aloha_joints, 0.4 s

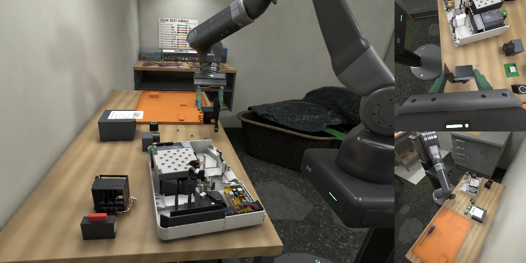R joints 37 47 72 25 82 -136, 465 -268 117, -1 53 -85, 100 1 0, 63. Torso joints 490. Camera 566 523 379, -7 -91 -41, -100 6 5
[0.654, 0.817, 1.263, 0.434, 1.440, -2.373, 0.58, 0.490]

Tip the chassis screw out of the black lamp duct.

[0.565, 0.721, 1.410, 0.256, 1.185, -2.269, 0.53, 0.490]
